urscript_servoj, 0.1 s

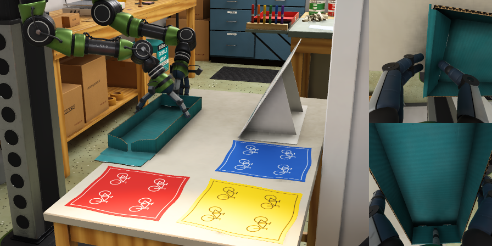R joints -30 0 80 -26 -47 -137, 471 -34 34, 0 0 -100, -100 0 0, 126, tips 0 -95 132, 12 93 134, -12 92 135. L joints 4 3 76 44 -85 79, 470 164 36, 0 -7 -100, 0 -100 7, 29, tips 0 24 146, 12 -22 147, -12 -22 147. Torso joints 785. Base. Camera 1119 -1644 621, -31 89 -34, 95 33 -1
servoj([-0.5299, -0.0006, 1.4046, -0.4569, -0.8266, -2.3994]) # right
rq_move(0) # right
set_thumb([0.000, -0.095, 0.132]) # right
set_index([0.012, 0.093, 0.134]) # right
set_middle([-0.012, 0.092, 0.135]) # right
servoj([0.0747, 0.0589, 1.3261, 0.7702, -1.4874, 1.3861]) # left
rq_move(196) # left
set_thumb([0.000, 0.024, 0.146]) # left
set_index([0.012, -0.022, 0.147]) # left
set_middle([-0.012, -0.022, 0.147]) # left
set_torso([0.785])
set_base([0.000, 0.000, 0.0000])

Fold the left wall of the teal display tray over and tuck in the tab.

servoj([-0.5269, -0.0004, 1.4001, -0.4547, -0.8242, -2.4018]) # right
set_thumb([0.000, -0.092, 0.134]) # right
set_index([0.012, 0.090, 0.136]) # right
set_middle([-0.012, 0.089, 0.137]) # right
servoj([0.0662, 0.0603, 1.3240, 0.7543, -1.4809, 1.3958]) # left
rq_move(204) # left
set_thumb([0.000, 0.020, 0.145]) # left
set_base([0.000, 0.000, 0.0001])
